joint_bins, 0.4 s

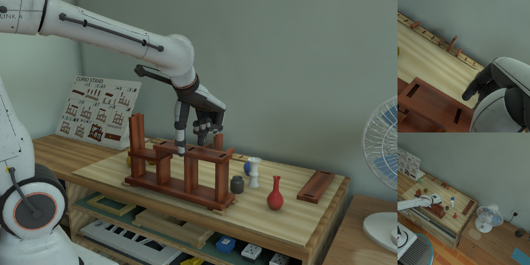R joints 26 -19 127 16 50 -53, 489 -95 172, 2 9 -100, 100 -1 2, 48, tips 21 19 177, 22 114 178, 8 62 105, -14 58 93, -30 55 85. Torso joints 405. Base. Camera -297 -606 475, 82 51 -28, 53 -85 0

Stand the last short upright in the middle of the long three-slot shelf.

113 136 104 106 134 155 86 128 128 128 128 128 128 128 128 128 128 128 128 128 128 128 128 128 128 128
